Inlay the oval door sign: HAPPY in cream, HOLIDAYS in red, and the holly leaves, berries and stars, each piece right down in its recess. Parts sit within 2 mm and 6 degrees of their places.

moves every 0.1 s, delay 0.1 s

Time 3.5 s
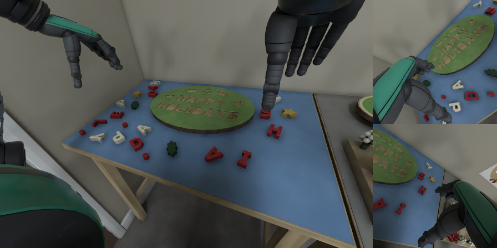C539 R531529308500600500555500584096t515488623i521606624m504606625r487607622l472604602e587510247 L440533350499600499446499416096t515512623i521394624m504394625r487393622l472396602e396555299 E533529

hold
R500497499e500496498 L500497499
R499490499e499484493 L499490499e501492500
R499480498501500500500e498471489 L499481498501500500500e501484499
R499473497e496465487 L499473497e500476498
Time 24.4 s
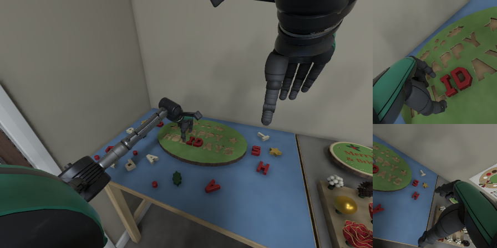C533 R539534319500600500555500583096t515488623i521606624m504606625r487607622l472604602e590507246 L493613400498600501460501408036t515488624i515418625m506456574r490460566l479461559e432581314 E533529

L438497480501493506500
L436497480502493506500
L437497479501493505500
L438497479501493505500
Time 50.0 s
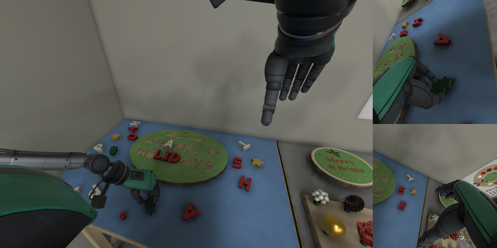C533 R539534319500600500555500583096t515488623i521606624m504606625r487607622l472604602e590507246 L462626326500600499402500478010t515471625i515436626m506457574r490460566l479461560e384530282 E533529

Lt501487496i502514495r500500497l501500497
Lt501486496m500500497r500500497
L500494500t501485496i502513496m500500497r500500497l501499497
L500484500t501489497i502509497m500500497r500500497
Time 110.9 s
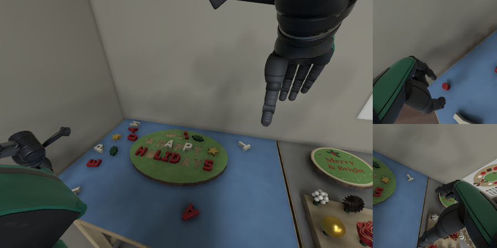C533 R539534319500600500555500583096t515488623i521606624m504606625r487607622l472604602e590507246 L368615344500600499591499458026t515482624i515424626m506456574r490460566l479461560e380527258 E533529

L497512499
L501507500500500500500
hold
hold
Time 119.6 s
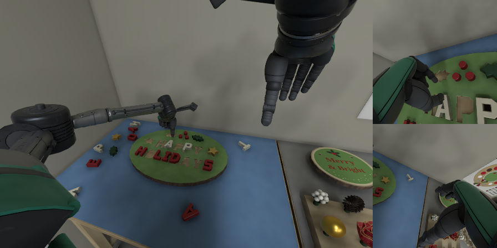C533 R539534319500600500555500583096t515488623i521606624m504606625r487607622l472604602e590507246 L474612403498600501519501402013t515474624i515432626m506458573r490460566l478460558e417546322 E533529

L446497461499503500500m500499501
L446497461m500499501
L446497461499502499500
L445498461499502499500e464486448
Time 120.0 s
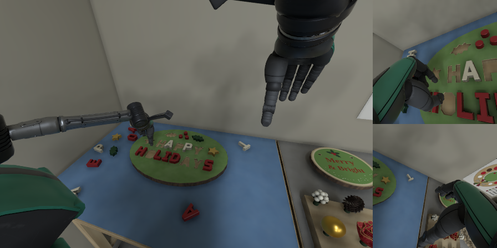C533 R539534319500600500555500583096t515488623i521606624m504606625r487607622l472604602e590507246 L452611387498600501516501401014t515474624i515432626m506457574r490460566l479461559e397541305 E533529

L445499461499503500500e469485444
L446500461499503500500
L445502462499503500500
L446504462
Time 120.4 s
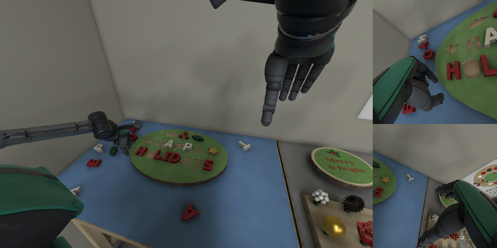C533 R539534319500600500555500583096t515488623i521606624m504606625r487607622l472604602e590507246 L431610372498600501513501401014t515474624i515432626m506456574r490460566l479461559e384534283 E533529

L446504462499502500500e492482446
L446503462500502500500
L446504462500502499500
L446504462499502499500
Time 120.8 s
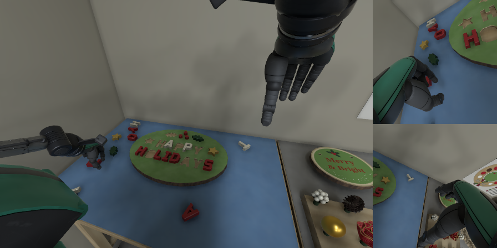C533 R539534319500600500555500583096t515488623i521606624m504606625r487607622l472604602e590507246 L409611357499600500510500400014t515474624i515432626m506456574r490460566l479461559e380527261 E533529

L448504464499502500500e509471473
L452504467499502500500e511470484
L464508475500502500500e508478495
L476512483
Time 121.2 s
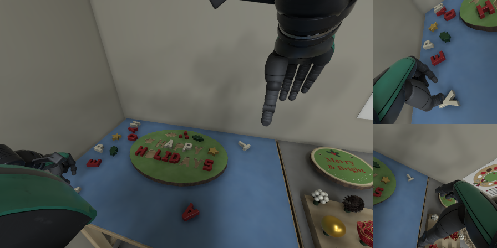C533 R539534319500600500555500583096t515488623i521606624m504606625r487607622l472604602e590507246 L388613342499600499507500400014t515474624i515432626m506456574r490460566l479461559e384515250 E533529

L488515492
L496515497
L500509500
hold
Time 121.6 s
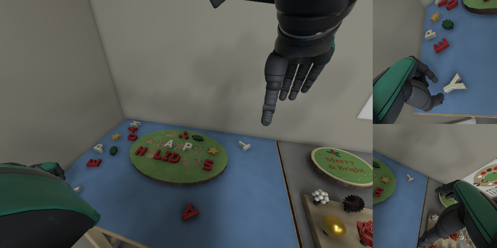C533 R539534319500600500555500583096t515488623i521606624m504606625r487607622l472604602e590507246 L381618337499600500506500400014t515473624i515432626m506456574r490460566l479461559e384514250 E533529

hold
hold
hold
L506505501
L510509502500501500500
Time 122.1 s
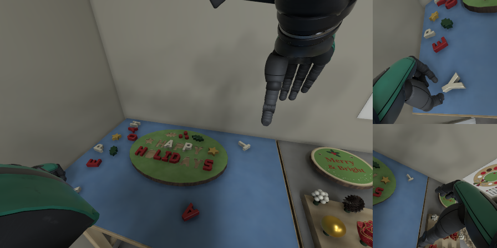C533 R539534319500600500555500583096t515488623i521606624m504606625r487607622l472604602e590507246 L382619337499600500506500400014t515473624i515432626m506456574r490460566l479461559e384515250 E533529

L509512501
L504512500
L501510500
L500507500
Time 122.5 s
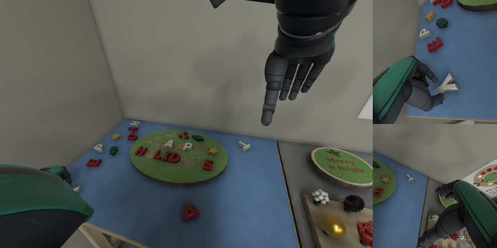C533 R539534319500600500555500583096t515488623i521606624m504606625r487607622l472604602e590507246 L385624338499600500505500400014t515473624i515432626m506456574r490460566l479461559e382521249 E533529

hold
L500501500
hold
L500500500
hold
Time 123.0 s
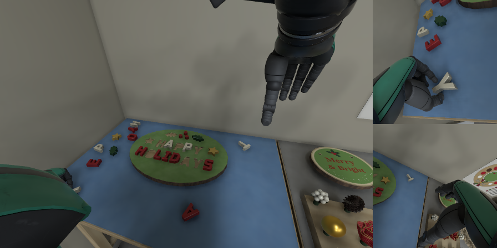C533 R539534319500600500555500583096t515488623i521606624m504606625r487607622l472604602e590507246 L385626338499600500505500400014t515473624i515432626m506456574r490460566l479461559e381523249 E533529

Lt500496500i500507500
hold
Lt500496500i500507499
Lt500496500i501507499
Lt500496500i501506500
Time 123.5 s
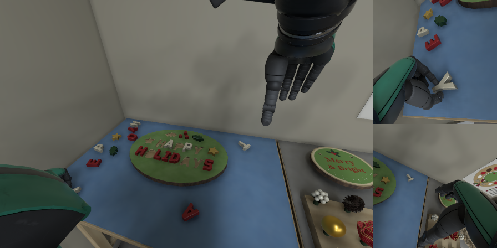C533 R539534319500600500555500583096t515488623i521606624m504606625r487607622l472604602e590507246 L385626338499600500505500400006t515469624i516440625m506456574r490460566l479461559e381523249 E533529

Lt500496500
Lt500498500i500503500
Lt500496499i500505498r500500499
Lt501491497i502509496m500500497r500500497l500500498
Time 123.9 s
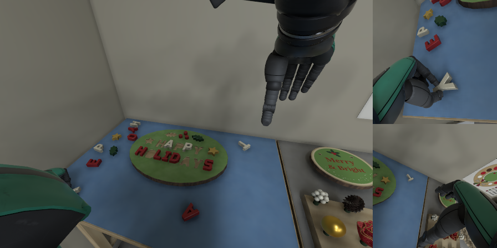C533 R539534319500600500555500583096t515488623i521606624m504606625r487607622l472604602e590507246 L385626338499600500505500400002t515467625i516444626m506456574r490460566l479461559e381523249 E533529

Lt501487496i502512495
L500494500m500500497r500500497l501500497
L500484500i502512496m500500497r500500497
L505475502500498500500m500500497r500500497l501499498
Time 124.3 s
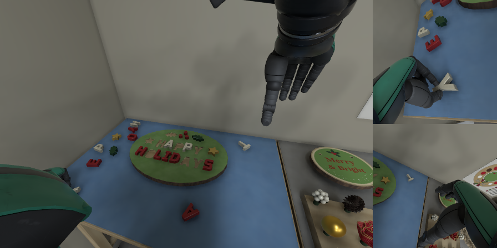C533 R539534319500600500555500583096t515488623i521606624m504606625r487607622l472604602e590507246 L385624338499600500505500400000t515466624i516445625m506456571r490460563l479461557e382523249 E533529

L514471504499496500500m500500497r500500497l500500498
L530474510499492499500
L546482517499487499500m500500497r500499497l500500498
L558489523500484500500
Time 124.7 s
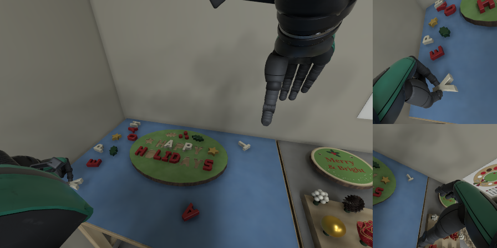C533 R539534319500600500555500583096t515488623i521606624m504606625r487607622l472604602e590507246 L392614340500600499513499401000t515466624i517445625m506456567r490460560l479460554e383520246 E533529

L562492525501482501500t502487496m500500497r500499498l500499498e491537534
L563494525501482500500e494532549
L562495524500482500500m500499498r500499498l500499498
L562496524500482500500
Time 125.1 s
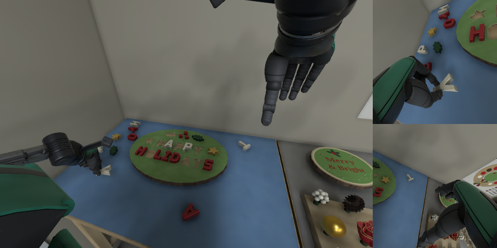C533 R539534319500600500555500583096t515488623i521606624m504606625r487607622l472604602e590507246 L420611351500600500540500408000t515466624i517445625m507456564r490459557l478459552e380536264 E533529

L562498524500482501500
L563498524500482500500t503488496m500500499r499498499l500499500
L563499524500482500500
L563500524500482500500
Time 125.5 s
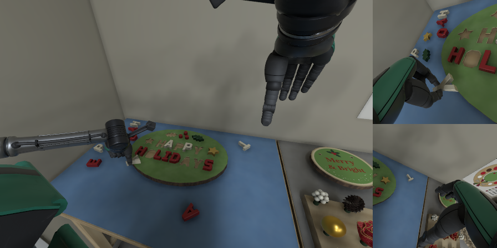C533 R539534319500600500555500583096t515488623i521606624m504606625r487607622l472604602e590507246 L442610360500600500559500419001t515466624i517445625m507455563r490458556l478458551e386539289 E533529

L563501523500482501500
L563502523500482500500
L563503523500483500500e568503549
L563503524500483500500e572503540
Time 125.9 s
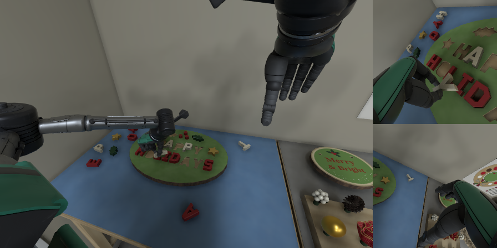C533 R539534319500600500555500583096t515488623i521606624m504606625r487607622l472604602e590507246 L467611370499600500577501437001t515466624i517445625m507455563r490457556l478458551e408542316 E533529

L563502524500483500500e575506531
L561503523500483500500e577508522
L558503522500483500500
L549504519501486500500
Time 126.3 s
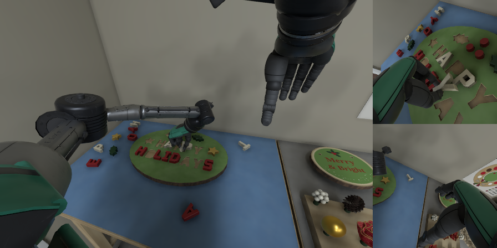C533 R539534319500600500555500583096t515488623i521606624m504606625r487607622l472604602e590507246 L492612379499600500590501457001t515466624i517445625m507455563r490457556l478458551e438544330 E533529

L535506513501490500500
L520509507501495500500
L507512503
L501510502
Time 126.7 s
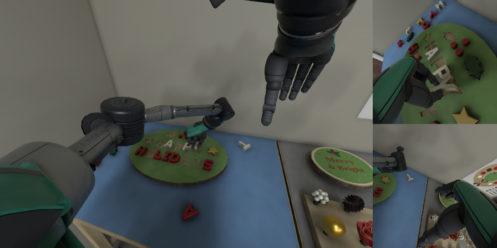C533 R539534319500600500555500583096t515488623i521606624m504606625r487607622l472604602e590507246 L505615384498600499595502469001t515466624i517445625m507455563r490457556l478458551e460548330 E533529

L499506501
hold
hold
hold
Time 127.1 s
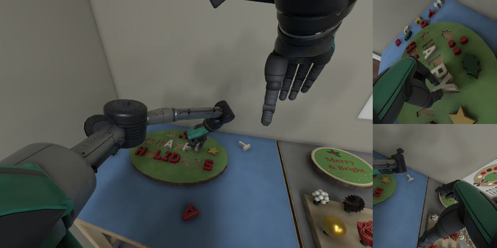C533 R539534319500600500555500583096t515488623i521606624m504606625r487607622l472604602e590507246 L505618384498600500595501469001t515466624i517445625m507455563r490457556l478458551e462549330 E533529

L499502497501497501500
L499505495502494501500
L499507496502495501500
L500507498
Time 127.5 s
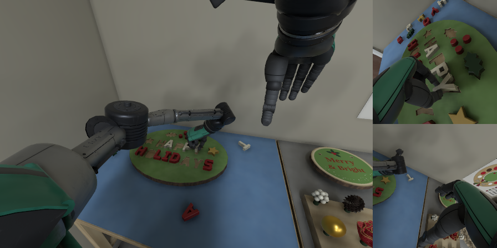C533 R539534319500600500555500583096t515488623i521606624m504606625r487607622l472604602e590507246 L505619383497600502596503474001t515466624i517445625m507455563r490457556l478458551e462550330 E533529

L500508499
L500507500
L500504500
hold
